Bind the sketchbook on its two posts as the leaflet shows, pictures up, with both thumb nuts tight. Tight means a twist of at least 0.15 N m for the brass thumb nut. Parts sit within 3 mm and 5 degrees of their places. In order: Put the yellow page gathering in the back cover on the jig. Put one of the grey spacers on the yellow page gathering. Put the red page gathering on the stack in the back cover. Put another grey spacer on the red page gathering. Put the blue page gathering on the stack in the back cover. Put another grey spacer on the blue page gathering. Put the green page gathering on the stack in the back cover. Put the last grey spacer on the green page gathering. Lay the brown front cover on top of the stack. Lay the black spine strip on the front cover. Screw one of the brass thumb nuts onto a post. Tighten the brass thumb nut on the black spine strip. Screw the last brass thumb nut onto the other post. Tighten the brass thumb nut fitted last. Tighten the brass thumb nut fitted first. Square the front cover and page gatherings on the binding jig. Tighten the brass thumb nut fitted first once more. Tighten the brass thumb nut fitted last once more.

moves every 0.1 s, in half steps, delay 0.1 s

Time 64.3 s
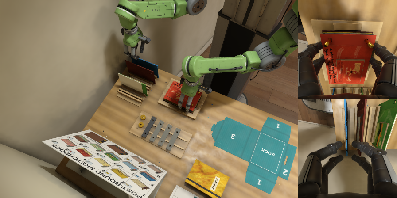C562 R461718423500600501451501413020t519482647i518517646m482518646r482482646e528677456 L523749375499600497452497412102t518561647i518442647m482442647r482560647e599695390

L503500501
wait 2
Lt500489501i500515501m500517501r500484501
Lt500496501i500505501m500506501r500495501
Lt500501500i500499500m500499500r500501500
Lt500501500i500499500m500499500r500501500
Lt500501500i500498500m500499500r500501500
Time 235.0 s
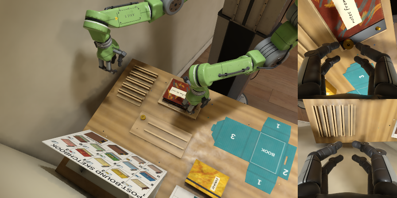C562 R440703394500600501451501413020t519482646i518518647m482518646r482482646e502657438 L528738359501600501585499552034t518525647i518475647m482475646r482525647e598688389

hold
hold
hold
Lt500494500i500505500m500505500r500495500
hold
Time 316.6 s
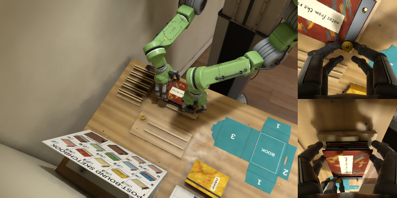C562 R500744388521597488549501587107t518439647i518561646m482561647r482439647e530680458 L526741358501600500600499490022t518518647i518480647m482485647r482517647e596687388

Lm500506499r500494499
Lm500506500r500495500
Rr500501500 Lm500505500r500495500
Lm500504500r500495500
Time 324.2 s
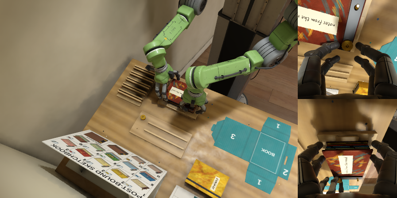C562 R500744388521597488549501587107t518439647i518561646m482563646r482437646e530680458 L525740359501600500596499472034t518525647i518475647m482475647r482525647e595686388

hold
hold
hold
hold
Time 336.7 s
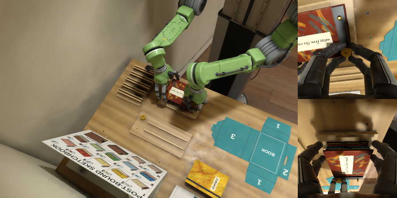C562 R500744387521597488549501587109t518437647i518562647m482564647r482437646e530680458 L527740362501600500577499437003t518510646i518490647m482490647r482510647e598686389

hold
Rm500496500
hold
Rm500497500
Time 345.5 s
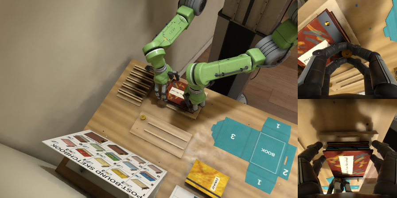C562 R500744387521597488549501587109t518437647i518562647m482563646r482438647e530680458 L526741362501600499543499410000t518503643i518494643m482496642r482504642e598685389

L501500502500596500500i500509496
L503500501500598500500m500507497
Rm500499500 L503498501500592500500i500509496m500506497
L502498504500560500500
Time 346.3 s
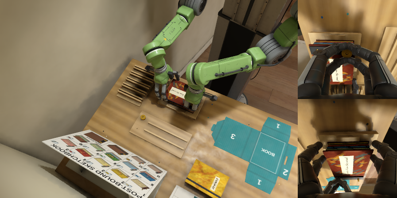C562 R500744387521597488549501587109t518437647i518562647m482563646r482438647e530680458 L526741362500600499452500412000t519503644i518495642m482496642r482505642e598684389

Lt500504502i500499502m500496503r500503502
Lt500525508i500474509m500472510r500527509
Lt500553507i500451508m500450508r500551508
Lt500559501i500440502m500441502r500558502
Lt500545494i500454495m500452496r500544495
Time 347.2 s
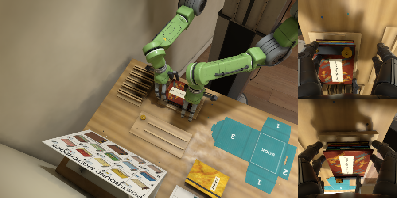C562 R500744387521597488549501587109t518437647i518562647m482563646r482437647e530680458 L526741362500600499453500412126t519573646i518428647m482427647r482573647e598684389

hold
L502496499t500493501i500503500m500504500r500497500
L502494499t500486500i500509500m500509500r500491500
Rm500498501 L500494500t500488500i500511500m500512500r500488500
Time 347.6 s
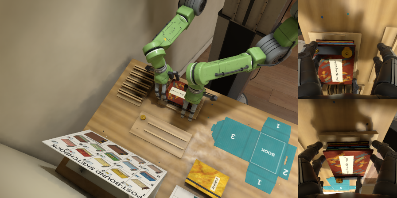C562 R500744387521597488549501587109t518437647i518562647m482563646r482437647e530680458 L526740362500600499452500412126t519572646i518427647m482427647r482573647e598684389

Lt500492500i500511500m500511500r500489500
Lt500495500i500511500m500511500r500489500
Rm500498500 Lt500496500i500511500m500512500r500489500
Lt500496500i500511500m500512500r500489500
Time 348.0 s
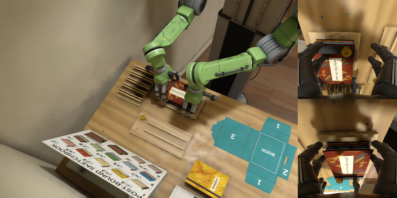C562 R500744387521597488549501587109t518437647i518562647m482563647r482437647e530680458 L526740362500600499453500412101t519558647i518441647m482442647r482559647e597683389

Lt500494500i500511500m500512498r500489500
Lt500493500i500511495m500512493r500489495
Rm500499500 Lt500492500i500511491m500513487r500489490
Lt500492498i500512485m500512487r500488485
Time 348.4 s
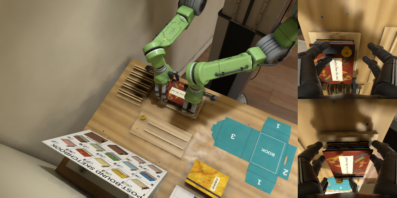C562 R500744387521597488549501587109t518437647i518562647m482562647r482437647e530680458 L526740362500600499453500412079t519551647i518456646m482458644r482544646e597683389

Lt500491494i500511488m500510491r500489488
L497500503t500491491i500510493m500503496r500490494
L493500505t500490488i500503498m500502499r500497498
Rm500500501 L492498508t500489490i500503500m500503500r500497500
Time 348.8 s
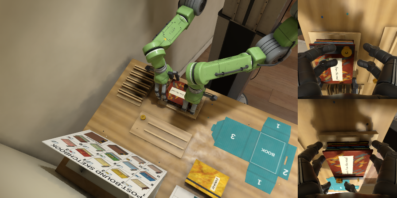C562 R500744387521597488549501587109t518437647i518562647m482562646r482437647e530680458 L526740362500600499453500412052t519539641i518471631m482471631r482529631e597683389

L492498508t500491494i500502500m500503500
L492498506t500496500i500505498m500504498r500495498
Rm500499500 L492500506t500496501i500515494m500515494r500485494
L492498508t500498499i500499500m500500501r500501500
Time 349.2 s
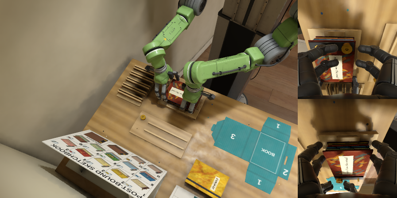C562 R500744387521597488549501587109t518437647i518562647m482563647r482437647e530680458 L524740363501600499453500412037t519528632i518474631m482474631r482526631e596683389

Rm500500499 L494498507i500495502m500496502r500504502
hold
Li500497501r500503501
L501498502
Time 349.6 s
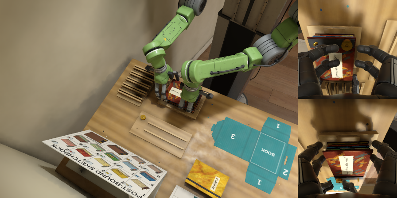C562 R500744387521597488549501587109t518437647i518562647m482563646r482437647e530680458 L522740364501600499452499412035t519526631i518475630m482475631r482525630e595683388

hold
Rt500497500i500503500m500502500r500498500
R503496501i500504500m500503500r500497500 L503502501
Rt500497500 L503504501
R503494503t500499500 L501506502
R503494503 L501506502
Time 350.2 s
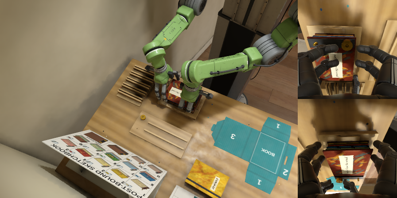C562 R500744387521597488549501587115t518434647i518566647m482566646r482434647e530680458 L522740365501600499453500412035t518526631i518474631m482474631r482526631e595683388

R503494503 L503508501
R503494503 L503508503
R503494503 L503508503
R503494503 L501506502
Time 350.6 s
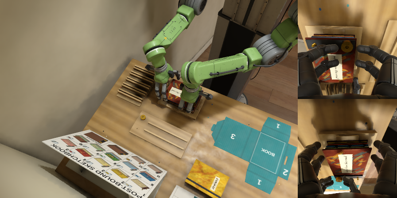C562 R500743388521597488549501587116t518434647i518566647m482566646r482434647e530680458 L522742365501600499453500412035t519526631i518474631m482474631r482526631e595684389

L501504502
R503496501 L503504501
R502498499 L503502503
hold
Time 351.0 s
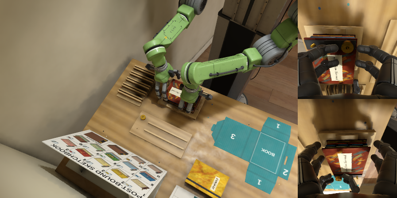C562 R501742388521597488549501587116t518434647i518566647m482566646r482434647e530680459 L522743365500600499453500412035t519526631i518474631m482474631r482526631e595684389

hold
hold
Rt500506500i500494500m500493500r500506500
Rt500512500i500489500m500488500r500511500
Rt500511500i500488500m500487500r500512500
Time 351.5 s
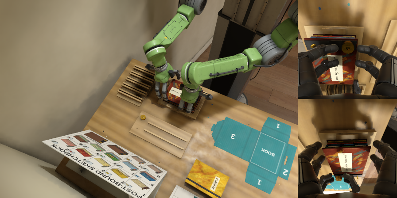C562 R501742388521597488549501587109t518438647i518563647m482562646r482437647e530680458 L522743365500600499453500412035t518526631i518474631m482474631r482526631e595684389

Rt500508500i500490500m500494500r500510500
Rt500504500i500495500m500495500r500505500
Rt500498500i500499500r500502500
Rt500498501i500491501m500487501r500511501
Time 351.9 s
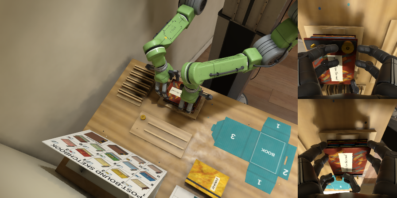C562 R500742388521597488549501587088t518448647i518552647m482554646r482445646e530680458 L522743365500600499453500412035t518526631i518474631m482474631r482526631e595684389

Rt500508501i500478499m500475499r500525500
Rt500519501i500466496m500462496r500538497
Rt500517499m500461495r500539496
Rt500491499i500519501m500497500r500506500
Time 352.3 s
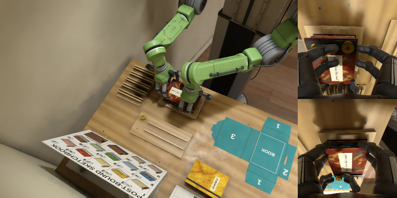C562 R501742388521597488549501587051t518459648i518526645m482553646r482444647e530680458 L522743365500600499453500412035t519526631i518474631m482474631r482526631e595684389

Rt500488499m500496500r500507500
Rt500490499r500508500
R501500502m500495500r500508500
Rm500494501r500509500
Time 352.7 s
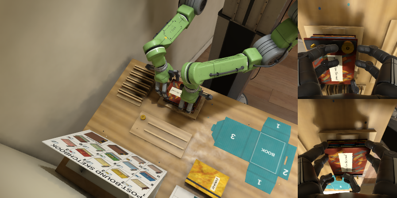C562 R500742388521597488549501587083t518450647i518548647m482554646r482445646e530680458 L522743365500600499453500412035t519526631i518474631m482474631r482526631e595684389

R501502502m500493501r500510500
R503504501m500492501r500511500
R503506501m500491501r500511501
R501506502
R502506504m500490501r500511501
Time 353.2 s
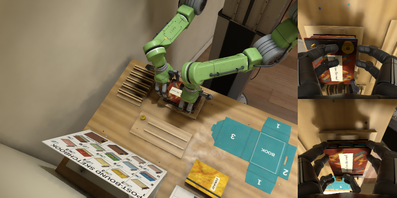C562 R500743387521597488549501587084t518450647i518550647m482555646r482446646e530680458 L522743365500600499453499412035t519526631i518474631m482474631r482526631e595684389

R502506504m500490501r500509501
R502508504
R501506502m500491500r500508500
Rm500492500r500506500
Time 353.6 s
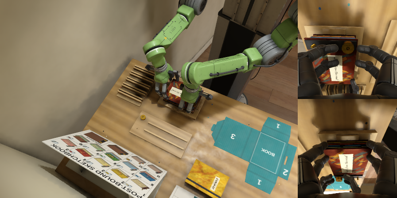C562 R500743388521597487549501587084t518450647i518550647m482555646r482446646e530680458 L522743365500600499453499412035t518526631i518474631m482474631r482526631e595684389

hold
Rr500506501
Rm500492501
hold
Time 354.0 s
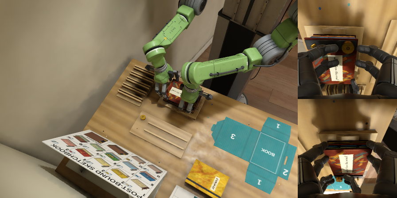C562 R500743387521597487549501587084t518450647i518550647m482555646r482446646e530680458 L522743365500600499453499412035t519526631i518474631m482474631r482526631e595684389

hold
hold
Rm500494501r500505501 L499498498
hold
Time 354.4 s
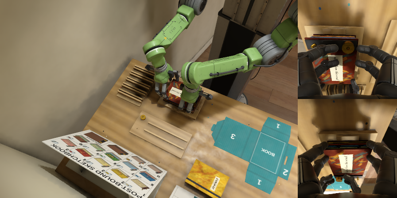C562 R500743387521597487549501587084t518450647i518550647m482555646r482446646e530680458 L522743365500600499453499412035t519526631i518474631m482474631r482526631e595684389

hold
Rm500495501
hold
Rr500505500
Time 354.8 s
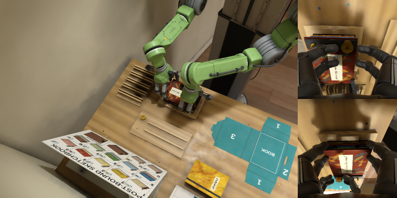C562 R500743387521597487549501587084t518450647i518550647m482555646r482445646e530680458 L522743365500600499453500412035t519526631i518474631m482474631r482526631e595684389

hold
Lt500497500i500501500m500501500r500499500
Rr500505501 Lt500493500i500505500m500505500r500495500
Lt500494500
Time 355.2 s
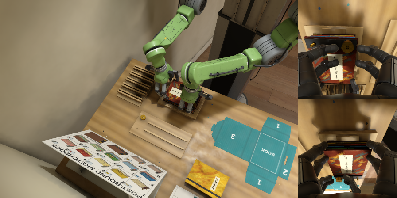C562 R500743388521597487549501587084t518450647i518550647m482555646r482445646e530680458 L522743365500600499453499412035t518525631i518474631m482474631r482526631e595684389

Li500505500m500505500r500495500
Li500505500m500505500r500495500
Lt500499500i500505500m500505500r500495500
Lt500498500i500505500m500505500r500495500
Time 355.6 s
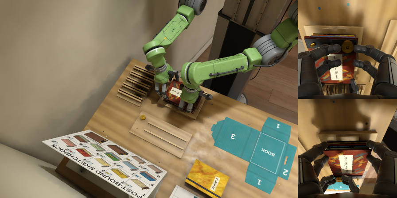C562 R500743388521597487549501587084t518450647i518550647m482555646r482445646e530680458 L522743365500600499453499412023t519519631i518480631m482480631r482520631e595684389

Lt500497500i500505500m500505500r500495500
Lt500496500i500505500m500505500r500495500
Lt500496500i500505500m500505500r500495500
Lt500500499i500501499m500505500r500495500
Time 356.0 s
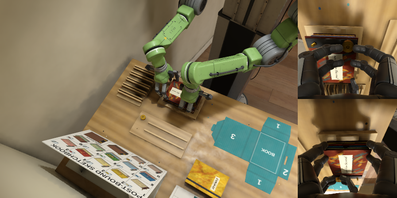C562 R500743388521597487549501587084t518450647i518550647m482554646r482445646e530680458 L522742365500600499453499412018t519517631i518483631m482486631r482514631e595684389

Lt500501499i500501499m500505500r500495500
R503504501 Lm500505500r500495500
Lm500505500r500495500
L500502500t500494498i500507497m500506496r500494496
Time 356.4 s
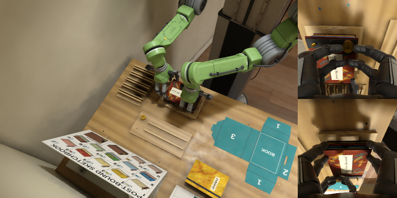C562 R500743388521597487549501587084t518450647i518550647m482554646r482445646e530680458 L522743365501600499452499412019t518518630i518483630m482492631r482508631e595684389

Lt500497500i500501500m500502499r500498499
Lt500493501i500500501m500502500r500498500
Lt500494498i500508497m500508496r500492496
Lt500488493i500519490m500518488r500482488
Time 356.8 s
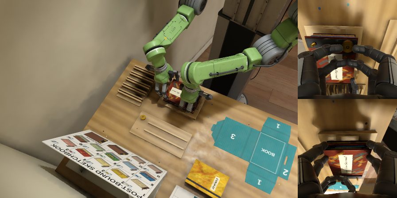C562 R500743388521597487549501587084t518450647i518550647m482554646r482445646e530680458 L522742365500600499452499412017t518516631i518483631m482493631r482506631e595684388

Lt500483489i500526484m500524481r500476481
Lt500484490m500523483r500478483
Lt500491496i500513494m500522486r500480487
Lt500494499i500511496r500480488
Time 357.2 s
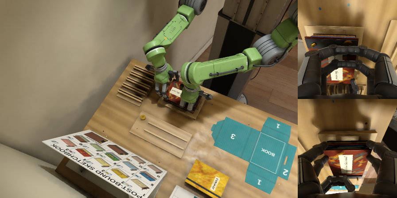C562 R500743388521597487549501587084t518450647i518550647m482555646r482445646e530680458 L522743365501600499452500412000t518504623i518497622m482496628r482502626e595684389

Lt500502507i500498508m500500502r500501504
Lt500509506i500490507m500491501r500510503
Lt500514505i500485506m500486501r500515503
Lt500518504i500482503m500483500r500518500
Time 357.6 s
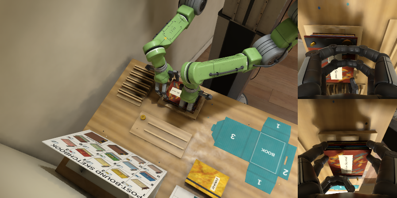C562 R500743388521597487549501587084t518450647i518550647m482554646r482445646e530680458 L522742365500600499453499412000t519508628i518494628m482493631r482506630e595684388

Lt500515502i500483502m500486500r500514500
Lt500510502
Lt500502500i500494501m500496500
hold
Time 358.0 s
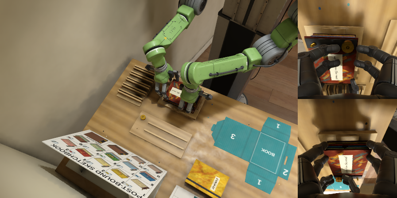C562 R500743388521597487549501587084t518450647i518550647m482555646r482445646e530680458 L522743365501600499453500412033t518525631i518476630m482476630r482524630e595684388

Lt500499500i500500501
hold
Li500501500
hold
hold
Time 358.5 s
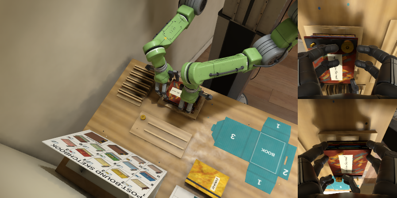C562 R500743388521597487549501587084t518450647i518550647m482554646r482445646e530680458 L522743365500600499453499412034t518525631i518475631m482475630r482525630e595684389

hold
hold
hold
hold
hold
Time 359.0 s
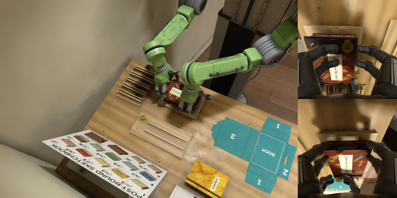C562 R500743388521597487549501587084t518450647i518550647m482555646r482445646e530680458 L522743365500600499453499412034t518525631i518475631m482475630r482525630e595684388

hold
hold
hold
hold
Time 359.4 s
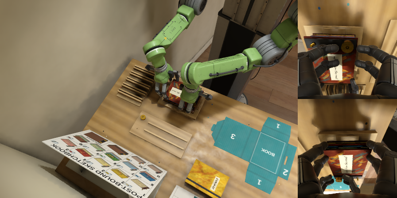C562 R500743388521597487549501587084t518450647i518550647m482555646r482445646e530680458 L522743365500600499453499412034t518525631i518475631m482475630r482525630e595684389

hold
hold
hold
hold
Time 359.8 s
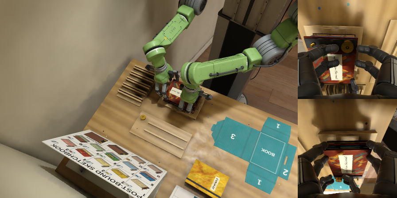C562 R500743388521597487549501587084t518450647i518550647m482555646r482445646e530680458 L522743365500600499453499412034t518525631i518475631m482475630r482525630e595684389

hold
hold
hold
hold
hold
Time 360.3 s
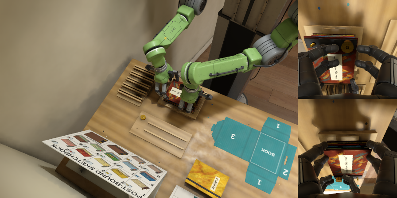C562 R500743388521597487549501587084t518450647i518550647m482555646r482445646e530680458 L522743365500600499453499412034t518525631i518475631m482475630r482525630e595684389

hold
hold
hold
hold
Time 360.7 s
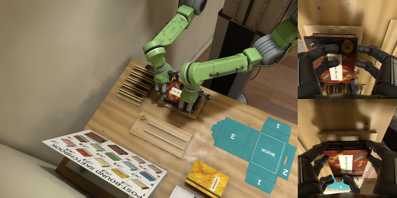C562 R500743388521597487549501587084t518450647i518550647m482555646r482445646e530680458 L522743365500600499453499412034t518525631i518475631m482475630r482525630e595684389

hold
hold
hold
hold
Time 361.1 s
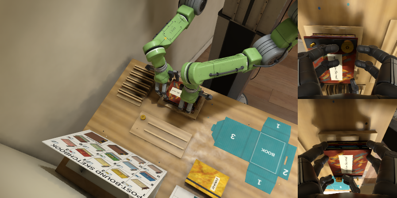C562 R500743388521597487549501587084t518450647i518550647m482555646r482445646e530680458 L522743365500600499453499412034t518525631i518475631m482475630r482525630e595684389

hold
hold
hold
hold
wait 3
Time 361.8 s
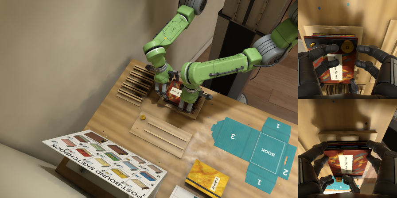C562 R500743388521597487549501587084t518450647i518550647m482555646r482445646e530680458 L522743365500600499453499412034t518525631i518475631m482475630r482525630e595684389

L503502501
L504506500
hold
hold
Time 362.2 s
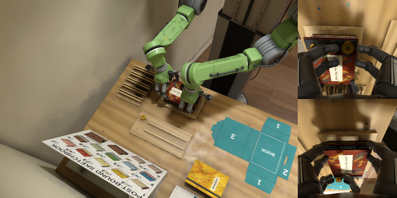C562 R500743388521597487549501587084t518450647i518550647m482555646r482445646e530680458 L522744365501600499453500412034t518525631i518475631m482475630r482525630e595684389

hold
hold
hold
hold
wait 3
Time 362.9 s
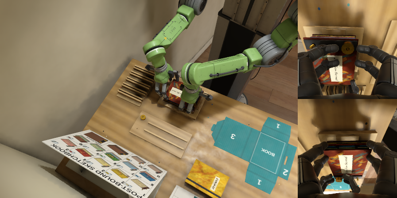C562 R500743388521597487549501587084t518450647i518550647m482555646r482445646e530680458 L522744365500600499453499412034t518525631i518475631m482475630r482525630e595684389

hold
hold
hold
hold
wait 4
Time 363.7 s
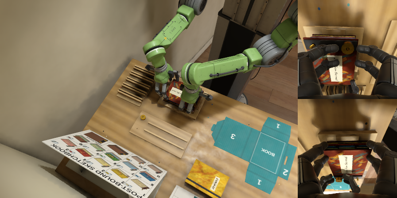C562 R500743388521597487549501587084t518450647i518550647m482555646r482445646e530680458 L522744365500600499453499412034t518525631i518475631m482475630r482525630e595684389

hold
hold
hold
hold
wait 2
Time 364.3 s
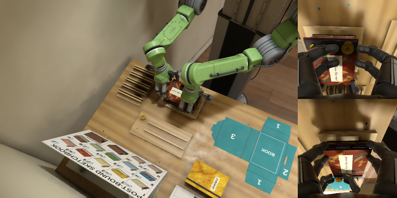C562 R500743388521597487549501587084t518450647i518550647m482555646r482445646e530680458 L522744365500600499453499412034t518525631i518475631m482475630r482525630e595684389

Lt500496500i500504500m500504500r500496500
Lt500495500i500505500m500505500r500495500
Li500505500m500505500
Lt500497500i500505500m500505500r500495500
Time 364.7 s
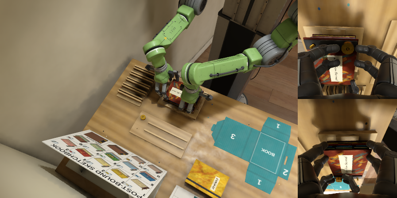C562 R500743388521597487549501587084t518450647i518550647m482554646r482445646e530680458 L522744365500600499453499412028t519522631i518478631m482478630r482522630e595684389

Lt500498500r500497500
Lt500498500i500502500
Lt500498498i500507497m500506497r500494497
Lt500500499i500501500m500500501r500499500
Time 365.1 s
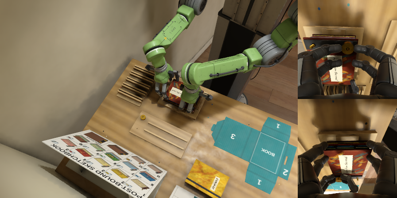C562 R500743388521597487549501587084t518450647i518550647m482555646r482445646e530680458 L522744365500600499453499412021t519519631i518482631m482482630r482518630e595684389

Lt500498499i500504499m500503499r500497499
Lt500494498i500509496m500507497r500493497
Lt500492497i500512495m500510495r500491496
Lt500494498i500509497m500506498r500495498
